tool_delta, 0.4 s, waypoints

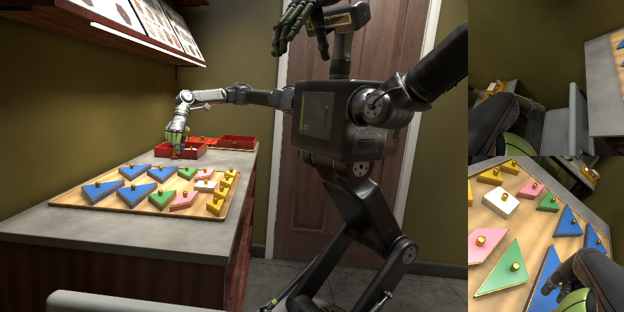R -205 241 1162, 0 100 0, -15 0 -99, 13, tips 15 27 124, 15 67 126, 6 43 74, -10 41 66, -21 39 59. L 135 -81 633, 0 100 0, 93 0 38, 96, tips 15 12 123, 21 -106 124, 4 -106 125, -13 -107 122, -28 -104 102. Base. Camera 1196, 1 22 98, 100 -4 0

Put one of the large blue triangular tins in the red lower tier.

R459570507500500449501t500500500i500499500m500500500r500500500l500500499 L499499501500500500500 B500500500
